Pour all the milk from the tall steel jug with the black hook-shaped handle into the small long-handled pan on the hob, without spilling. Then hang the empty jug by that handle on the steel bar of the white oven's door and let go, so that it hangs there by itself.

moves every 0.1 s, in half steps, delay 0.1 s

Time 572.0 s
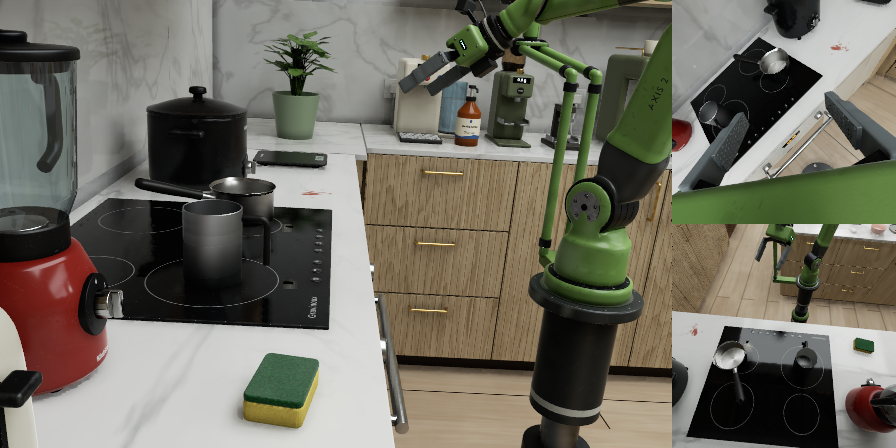C517 R537523536431562538555510583104

hold
R494504497502498498500
R485508491505496497500
R478510486507490493500
R476510484512484488500
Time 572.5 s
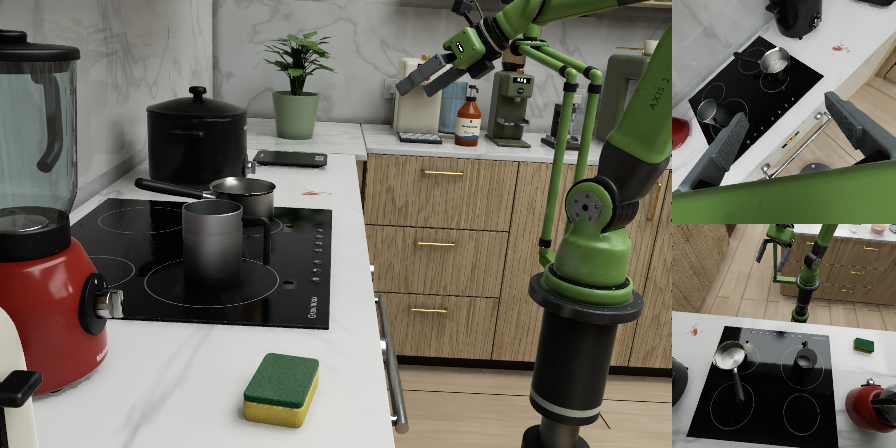C517 R535524535432562538553507584104

R475512482519478485500
R471516479523474482500
R465518476528468476500
R460518473531462473500
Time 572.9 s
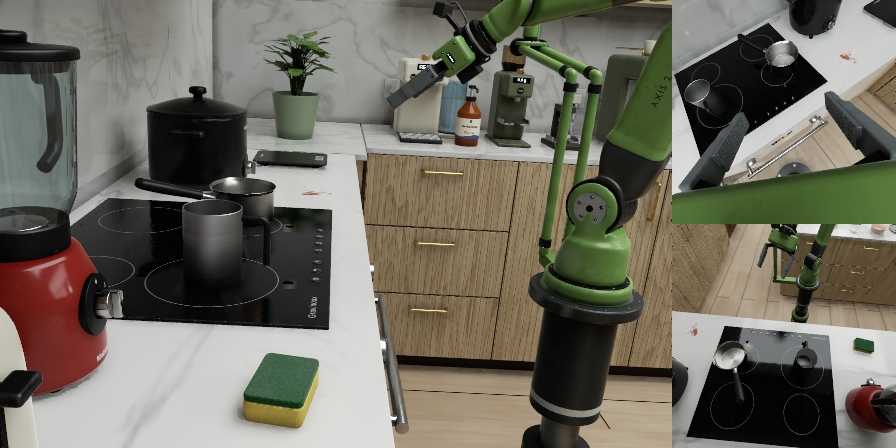C517 R530527531433565536538488592104

R453522468536454469500
R447526463540448468500
R442528458542440465500
R439530455543436463500
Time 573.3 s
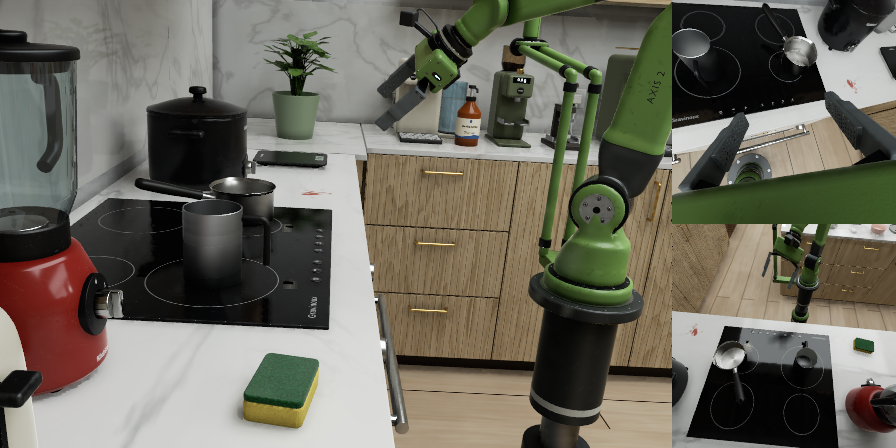C517 R520532524437571532500458591104

R437530455545434463500
R435532453544430465500
R435530453542430466500
R437530455540428466500
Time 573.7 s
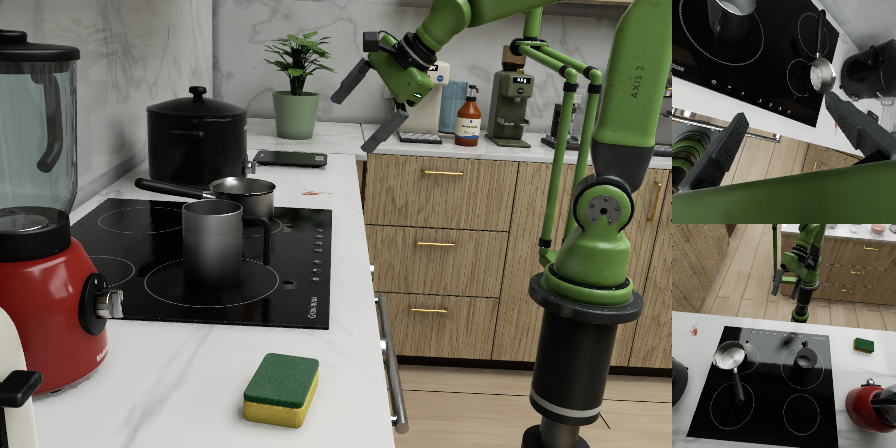C517 R506538514443577527448440561104

R437530455538426468500
R439532455538426470500
R439532455537424472500
R440530458535424471500
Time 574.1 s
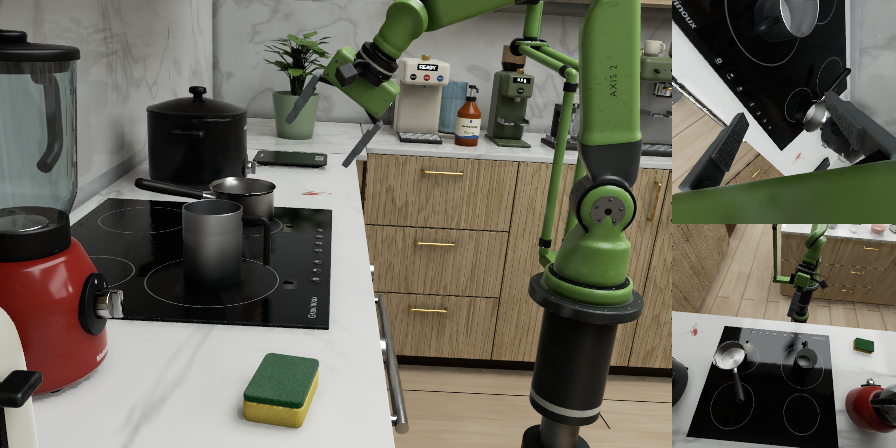C517 R493545505449583521416447506104

R440530458533422473500
R442532460533420475500
R445532462530422477500
R449528465528426480500
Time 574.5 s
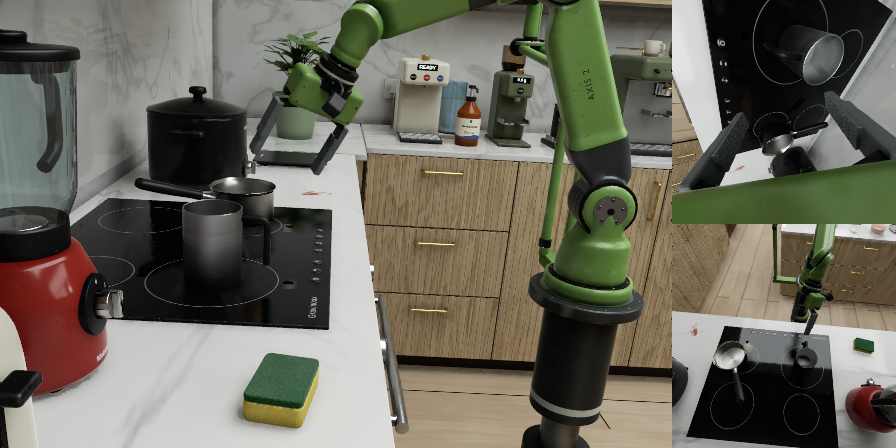C517 R481551497456588515421469448104

R455526468523430482500
R462524473521436485500
R467522478516446489500
R469520481514452490500
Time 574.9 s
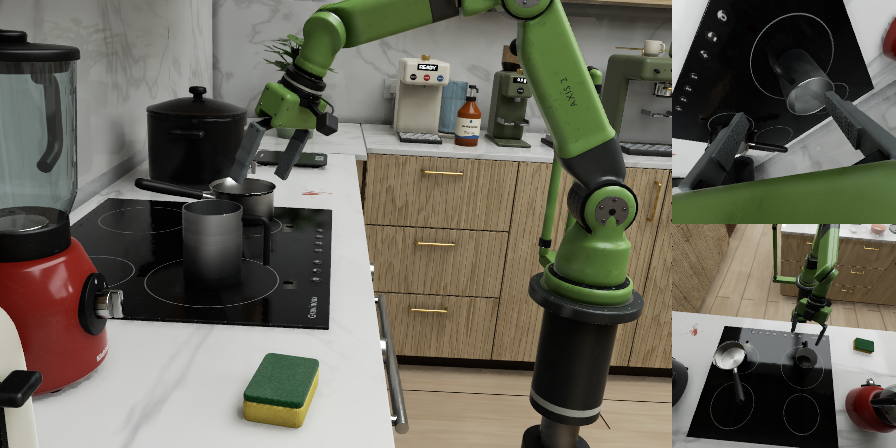C517 R472557490461592510452489413104

R469520481512460492500
R471522481509468493500
R472522483507478495500
R474520487505486497500
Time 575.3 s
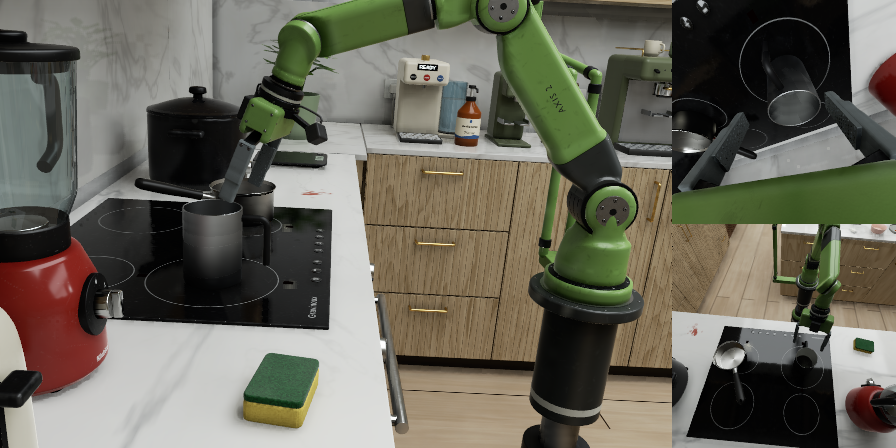C517 R466561486465593507477499403104

R481514491
hold
hold
hold
R494514501
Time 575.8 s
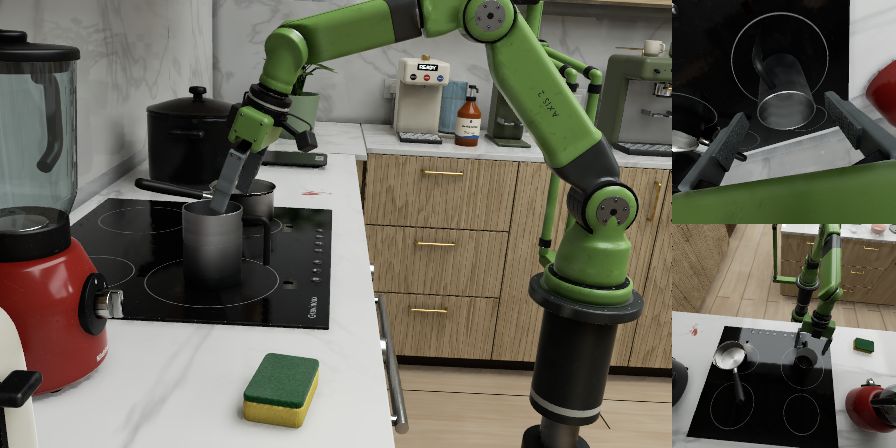C517 R463563485465594507481500402104

R489530502
R483546503500498500500
R481552505
R479554505
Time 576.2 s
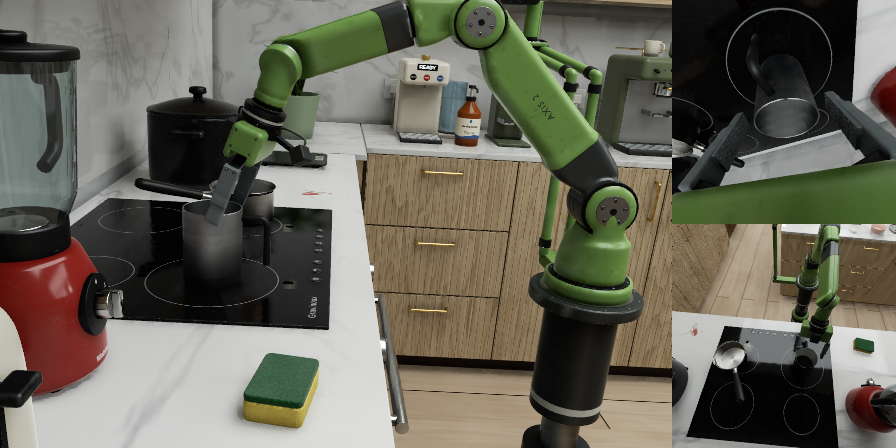C517 R460570485465593507482500402104

R479552505
R481550505
R483548503
R486540502
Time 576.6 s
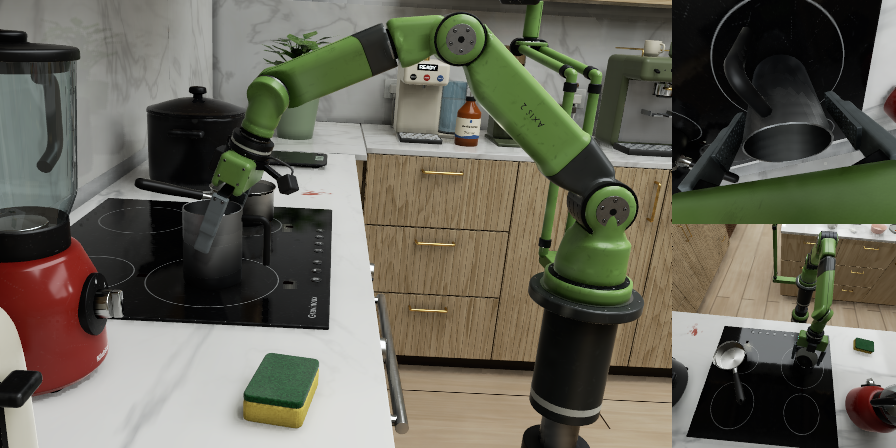C517 R456581486465593506482500402104

R488530502
R493516503
R498506502
hold
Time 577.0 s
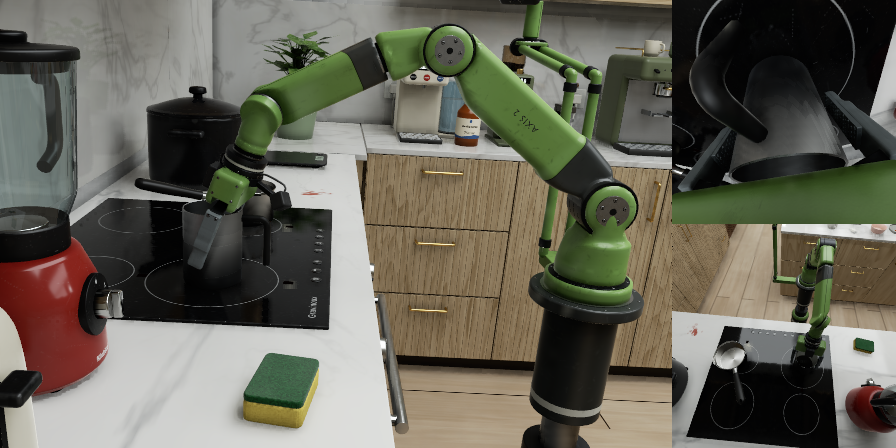C517 R454586486465593506482500402104

R500500500500500500474
hold
hold
hold
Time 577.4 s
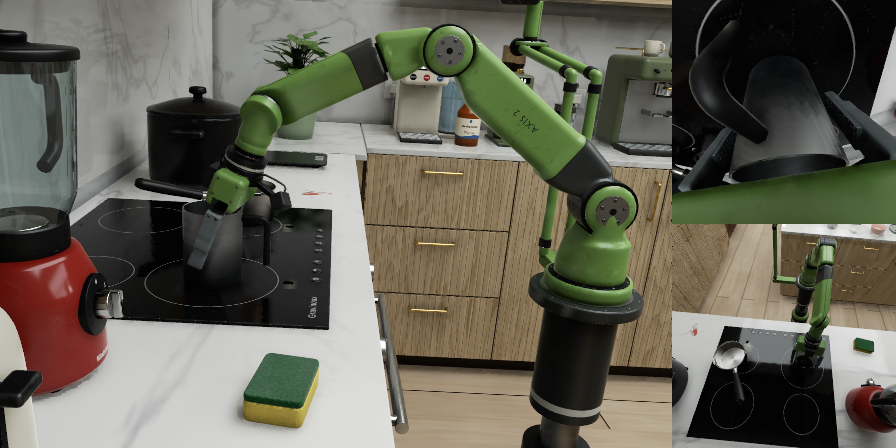C517 R454587486465593506482500402100

hold
hold
hold
hold
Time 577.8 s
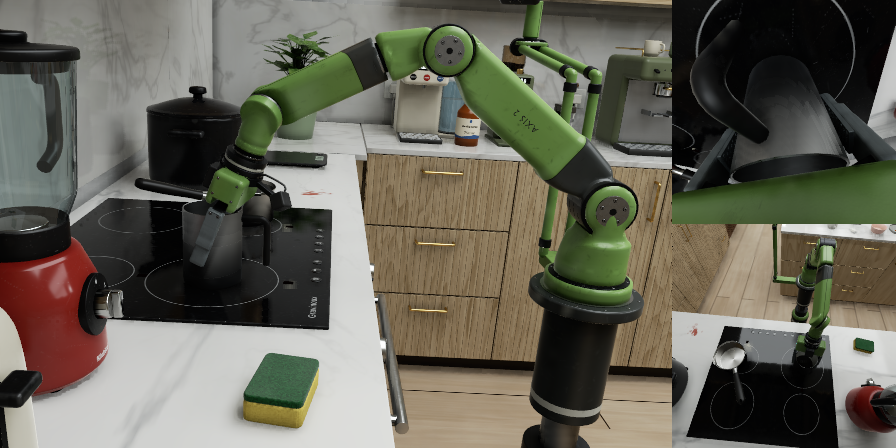C517 R454587486465593506482500402091

R500486502
R497472506500502500500
R491454519500508502500
R486448532500516502500
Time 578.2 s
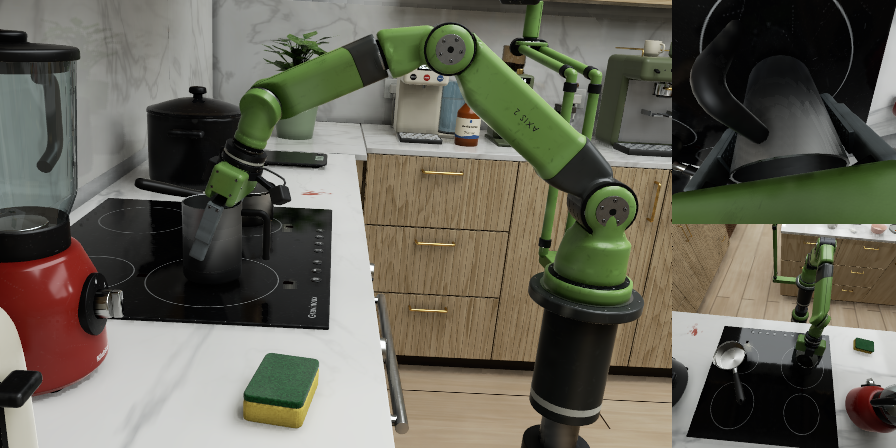C517 R454583487465594507481500402091

R484454546500524500500
R485468552498532500500
R486480559494536499500
R488486559492536501500
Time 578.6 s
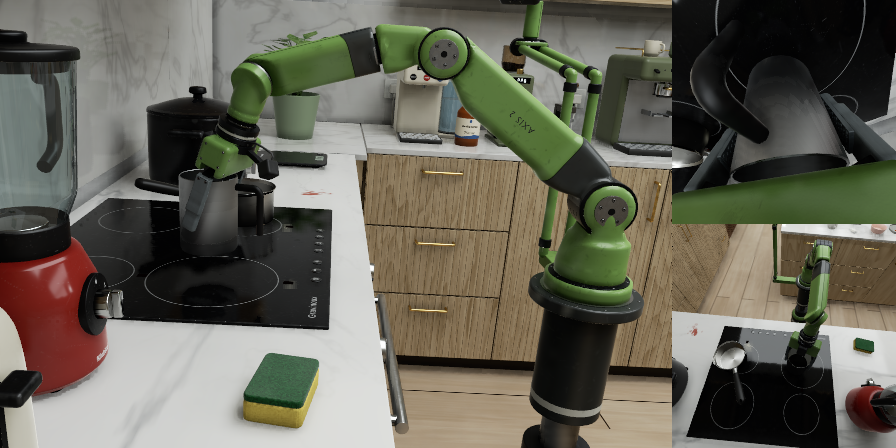C517 R451576496467594511466499406091

R492494558488536502500
R495496556484534501500
R499498557481534503500
R501500555481532505500
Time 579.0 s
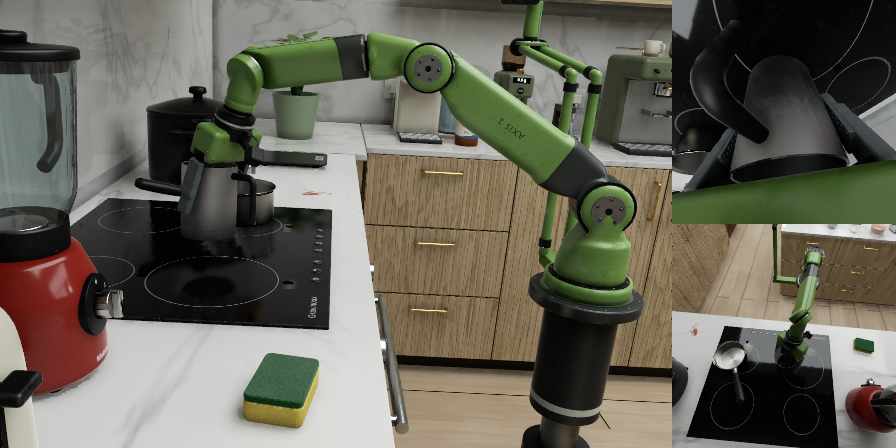C517 R449575509470595510440490420091

R501500553481532507500
R503502553479530507500
R505504554479530507500
R506502552480532509500
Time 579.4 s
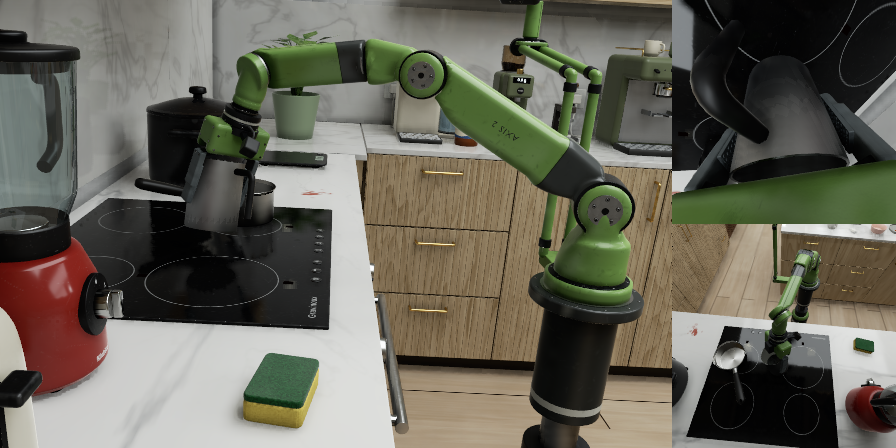C517 R450576520467595503425476438091

R504502547482532509500
R503500545484530510500
R502500539486524510500
R501500531488518508500
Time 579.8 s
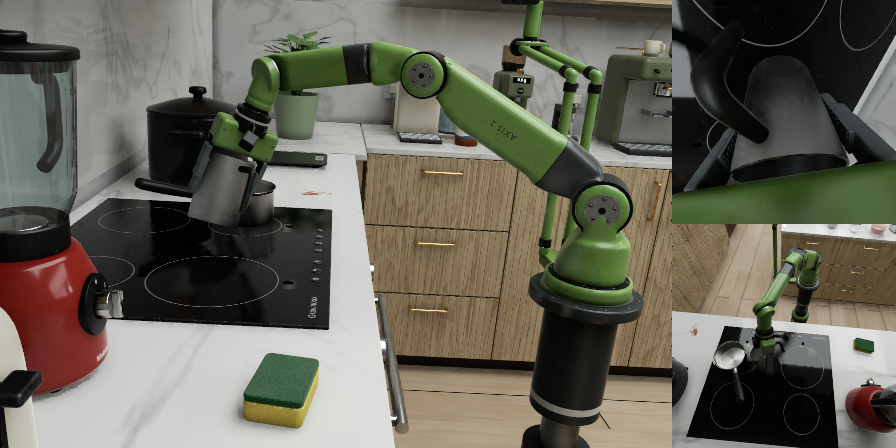C517 R450576530461592499416464460091

R500498526491514507500
R498498522495508505500
R499498516498504502500
hold
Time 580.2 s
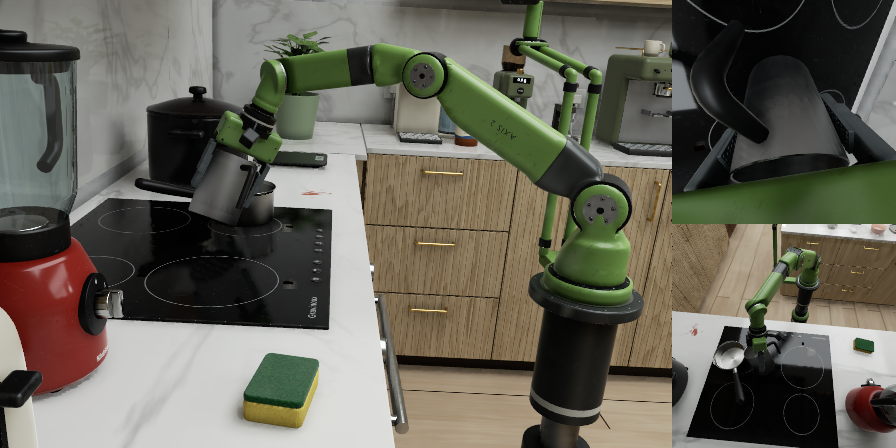C517 R450577535457590498414459469091

hold
R500496498500500502500
hold
hold
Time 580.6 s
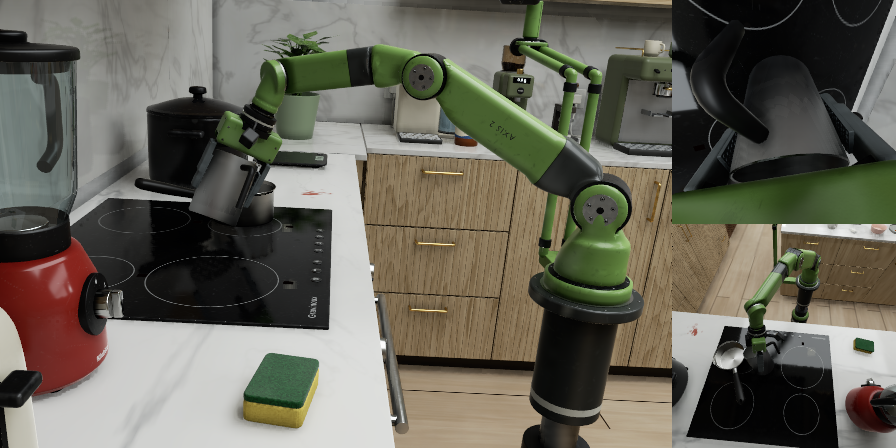C517 R450577536457590498414459470091

R498496502495500503500
R495492505490500509500
R487488516484500513500
R482486525479502519500
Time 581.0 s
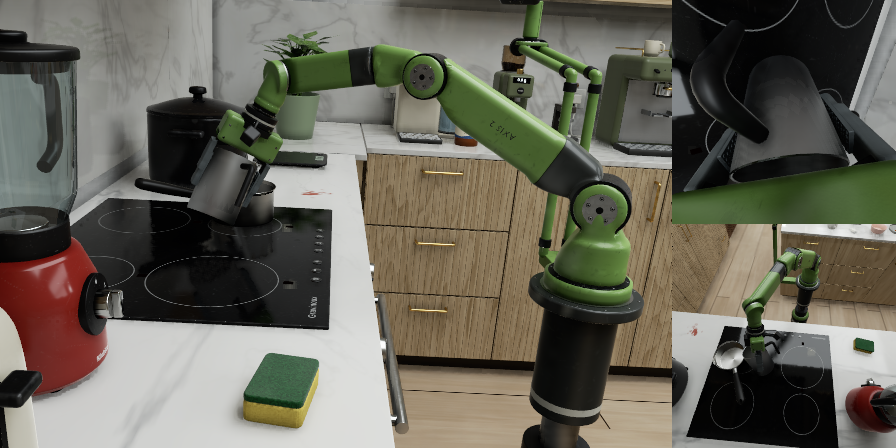C517 R449576536454589494416454472091

R478484533474504522500
R478482535472504524500
R481480529472504524500
R484480524473504526500
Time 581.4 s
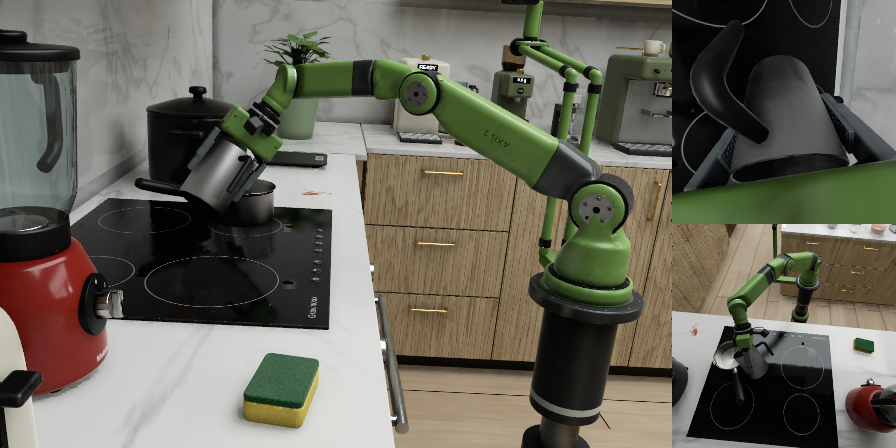C517 R445573543441578479424437484091

R487480516476504524500
R492482513476502520500
R493486507479502517500
R495488505483502515500
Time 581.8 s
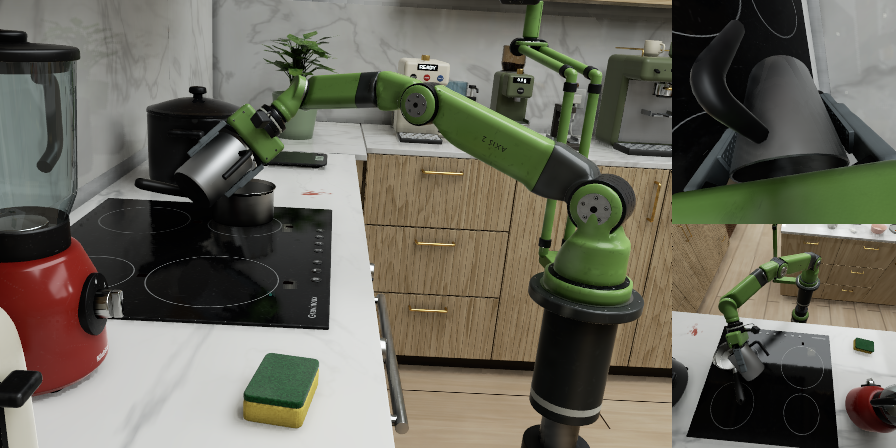C517 R442569546429562468435424498091

R495490503488502512500
R497490506488502510500
R497490506488502510500
R497492506490502511500
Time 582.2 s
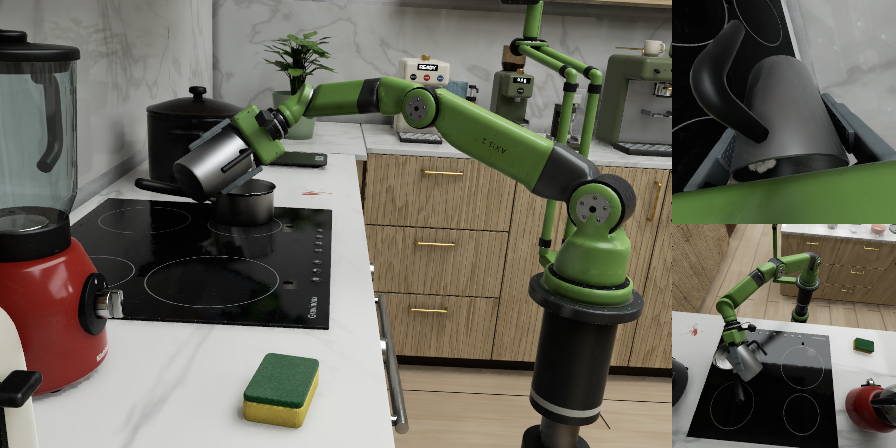C517 R441568547423553463441419506091

R497492504490502511500
R497492506488502510500
R497490506490500509500
R497490506490500509500
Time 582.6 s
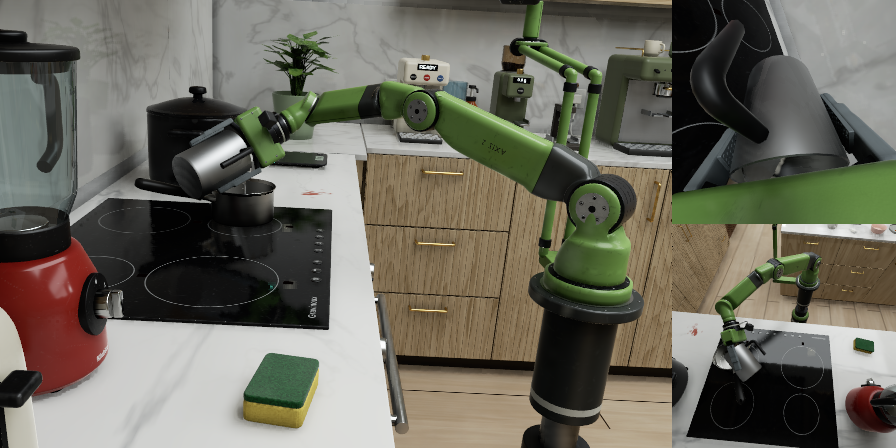C517 R440566548419544461447416513091

R499492506490502511500
R499492506490502511500
R501492504490502511500
R501492504490500509500
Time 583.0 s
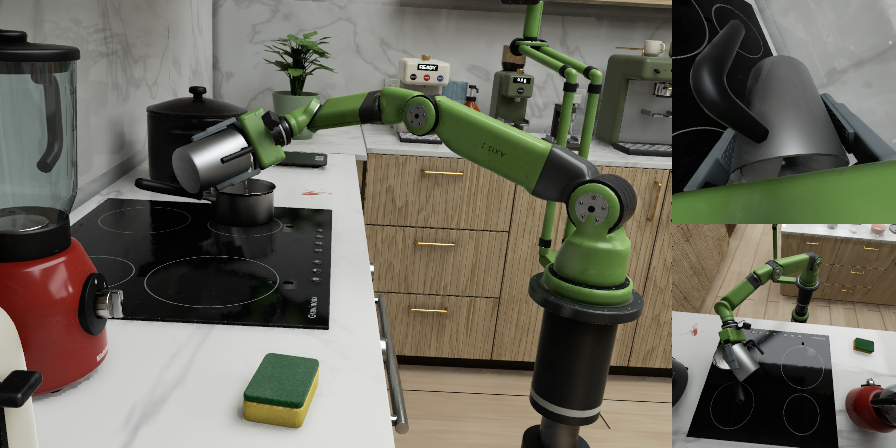C517 R440565549416536459453414519091

R503490505488500508500
R503490505488502510500
R503490507490502511500
R503490507490502511500
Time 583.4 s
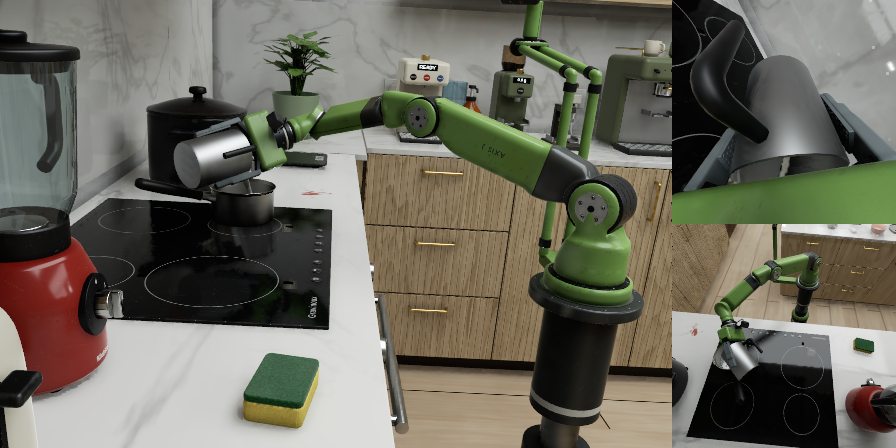C517 R441563550414527457459412526091

R505490505490500509500
R505490505490502511500
R505488507490502511500
R507486507488502512500
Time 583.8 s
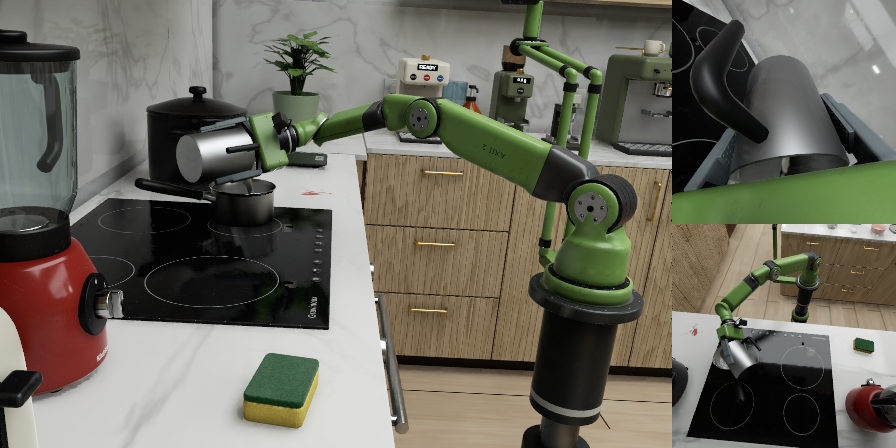C517 R441561551412518457466412533091

R509484510486500514500
R510482512483502515500
R510482512483502515500
R509484510486502514500
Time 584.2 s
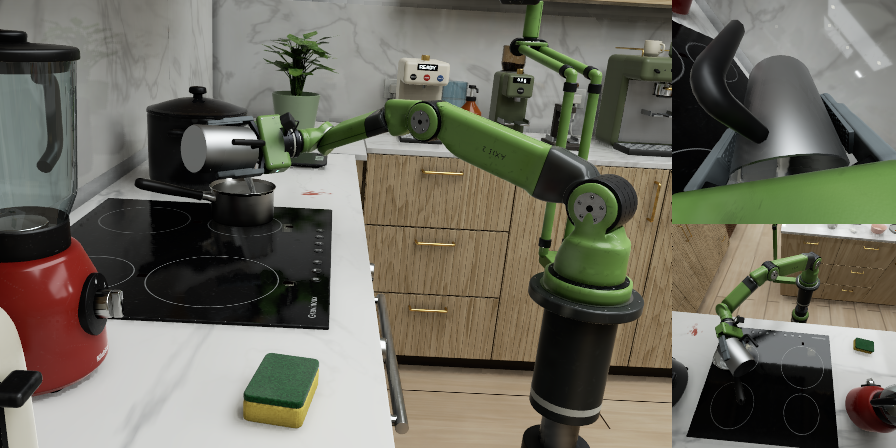C517 R443558554410505457475413542091

R507488507490500511500
R505490505493500507500
R504492503495500507500
R502494502495500505500
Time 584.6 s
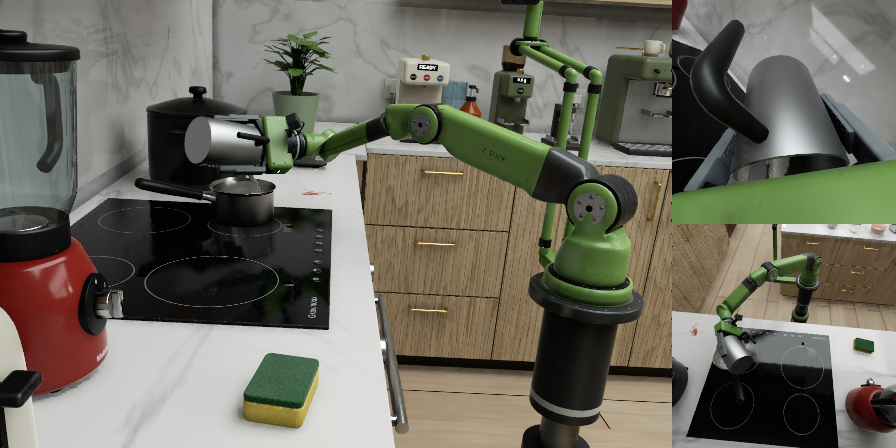C517 R445556555410495457481414548091

R502496502495500503500
R502496502497500504500
R502498502497500504500
R502496502
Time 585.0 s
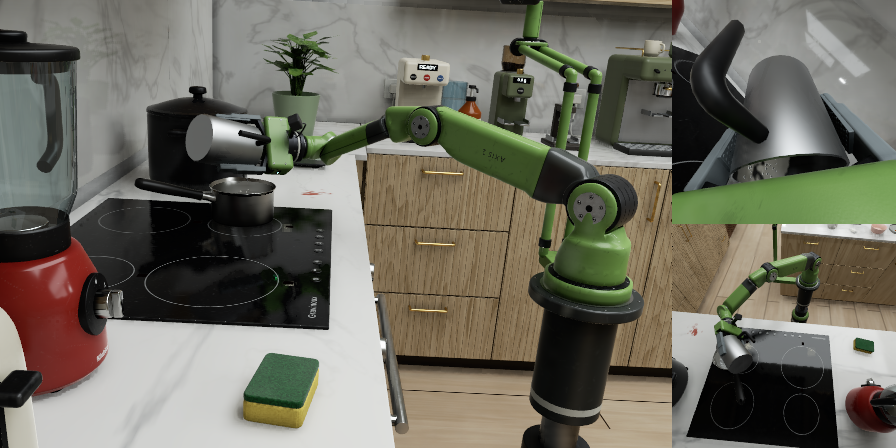C517 R445555555410492457484415550091

hold
hold
hold
hold
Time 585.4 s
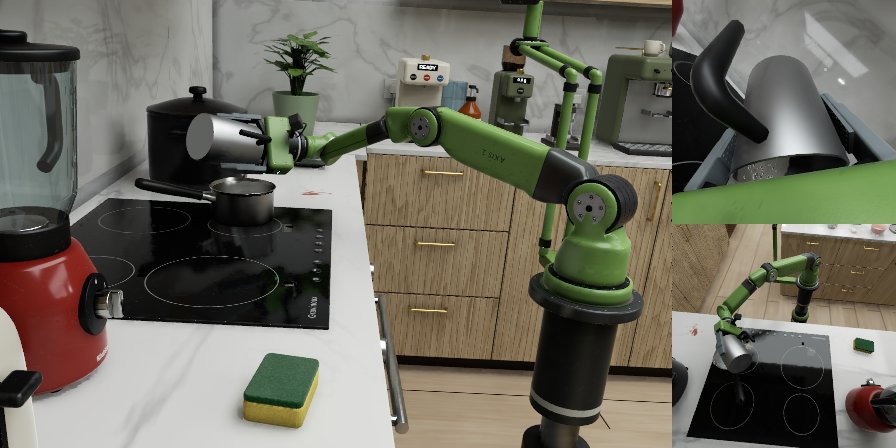C517 R445555556410491457484415551091

hold
hold
hold
hold
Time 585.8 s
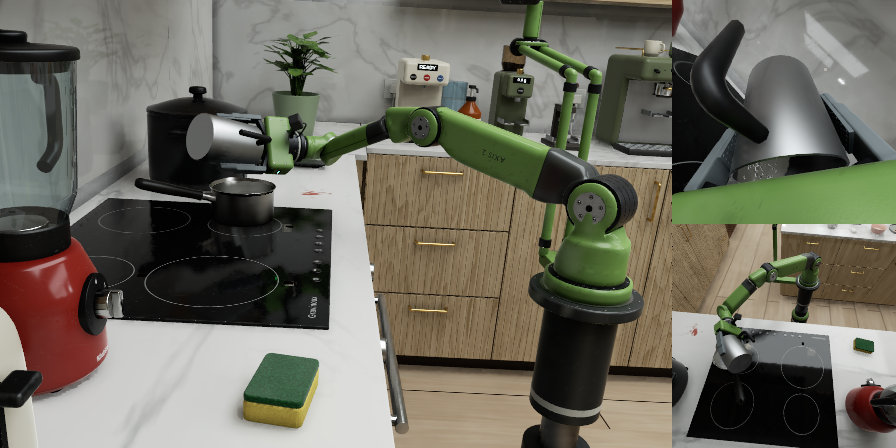C517 R445555556410491457484415551091

hold
hold
hold
hold
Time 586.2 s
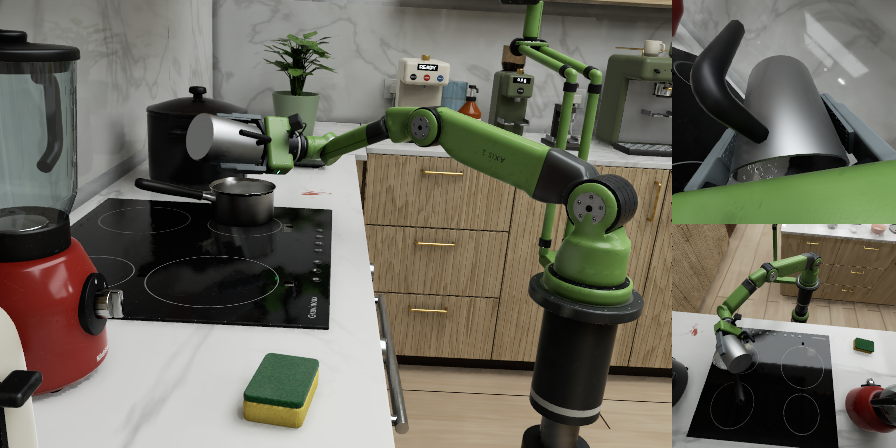C517 R445555556410491457484415551091

hold
hold
hold
hold
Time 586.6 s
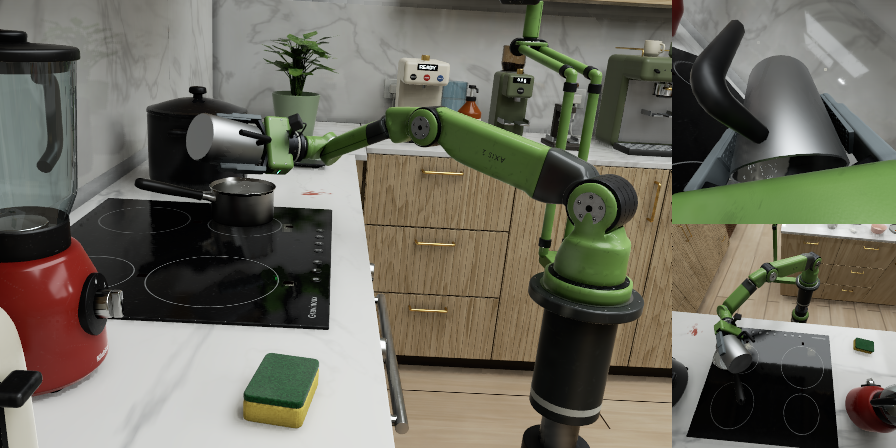C517 R445555556410491457484415551091

hold
hold
hold
hold
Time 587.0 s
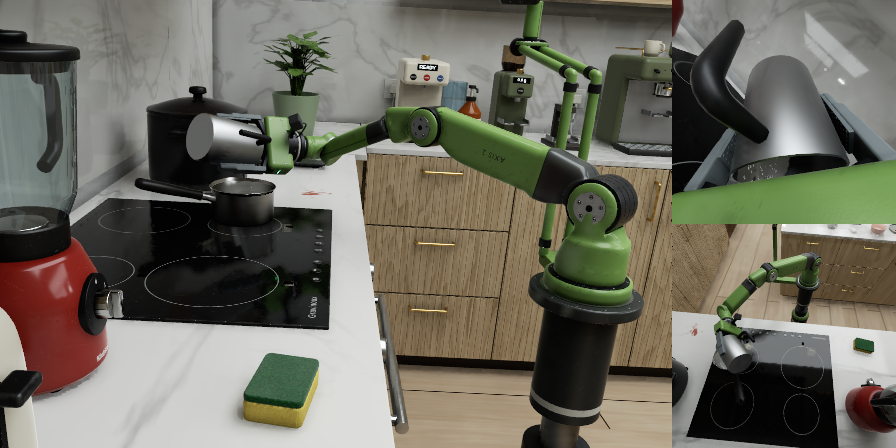C517 R445555556410491457484415551091

hold
hold
hold
hold
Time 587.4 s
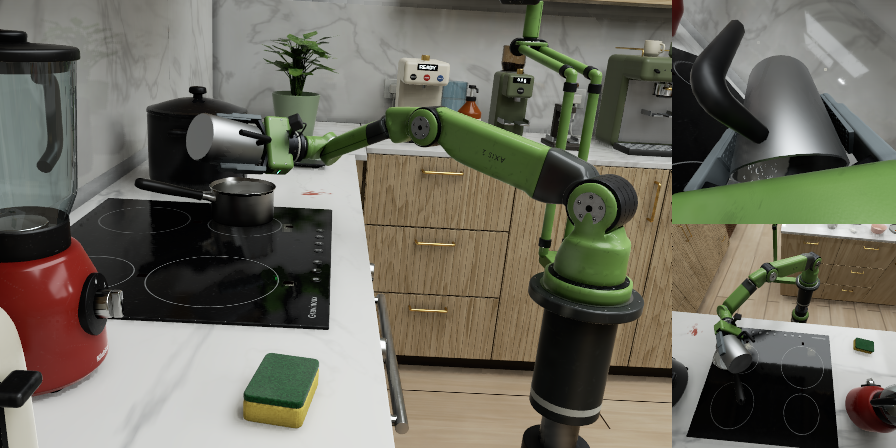C517 R445555556410491457484415551091

R498502498502500498500
R497506495507500493500
R493510493513500486500
R489514490517500481500
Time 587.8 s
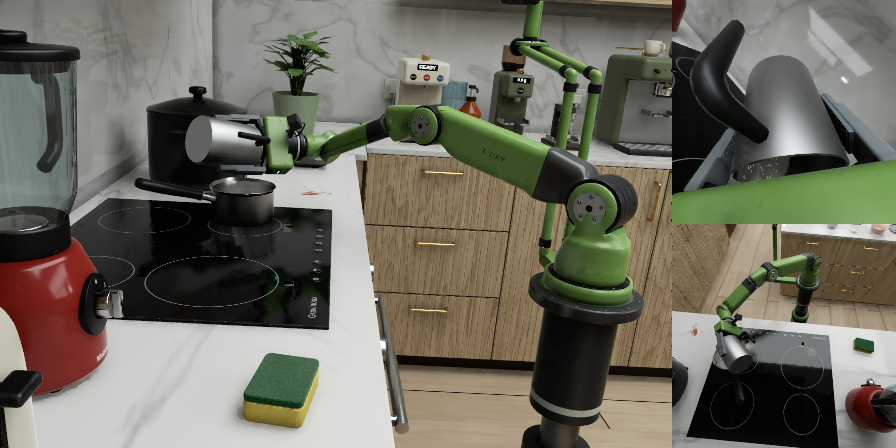C517 R445556555410496457481414548091

R488518488525500474500
R488524488529500470500
R491522490532500469500
R497520493532502467500
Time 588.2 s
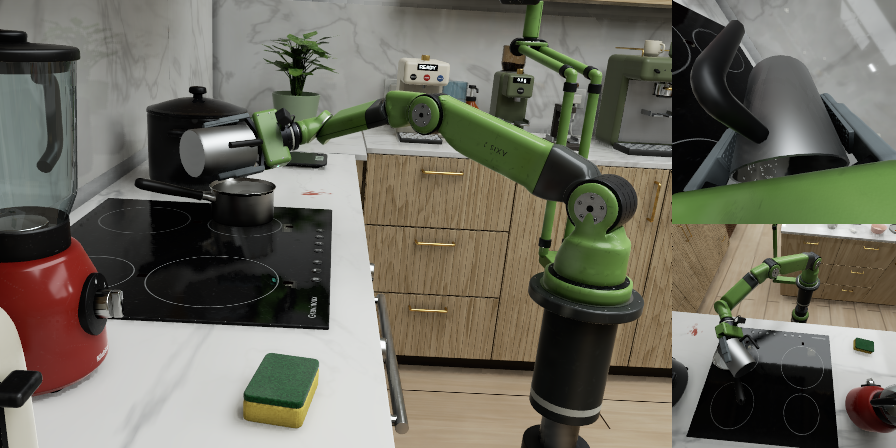C517 R442560553412522458464412531091

R512506502532504467500
R529496511532508467500
R553488523530514466500
R574484531526520468500
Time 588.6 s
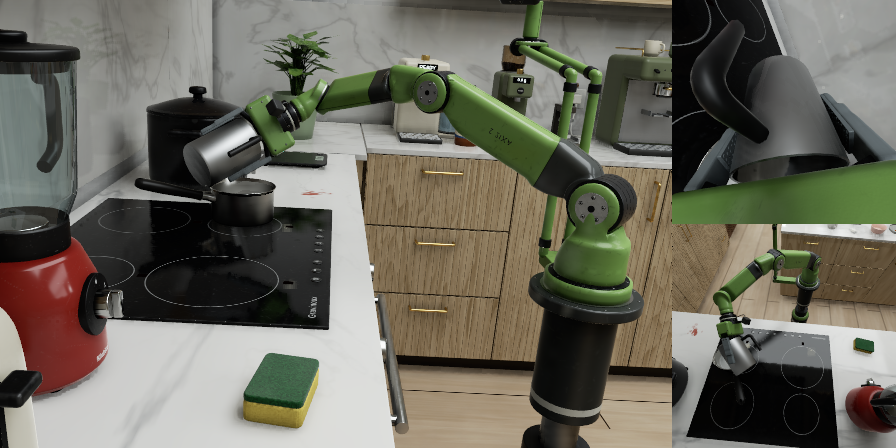C517 R446562554419551471444418513091

R594484534524524467500
R608488534520526467500
R617496530515528468500
R620506524511532469500
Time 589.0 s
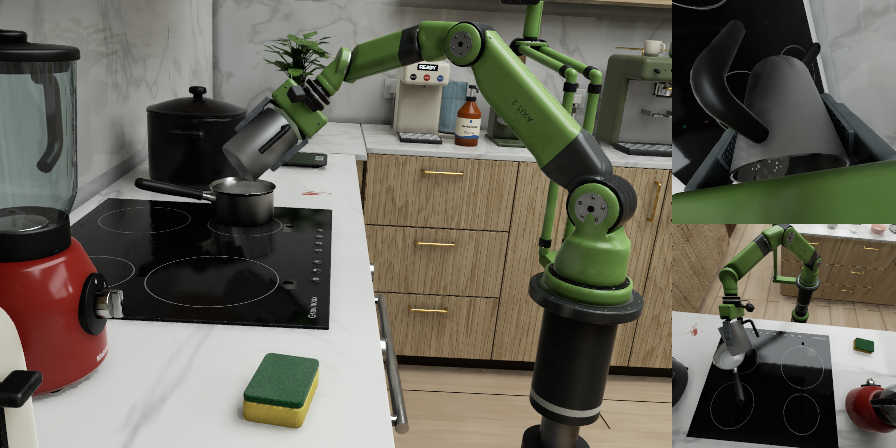C517 R466559561431572494428432512091

R623514518510534467500
R624520513506534466500
R623524504501532468500
R620528496499532469500
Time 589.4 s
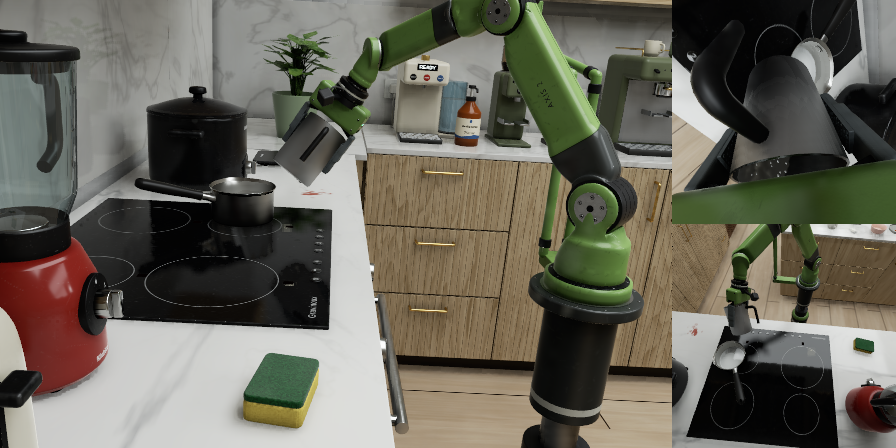C517 R491562564450585514419448527091

R618532487495532471500
R617538481490534472500
R614544474488534474500
R611550468486536475500
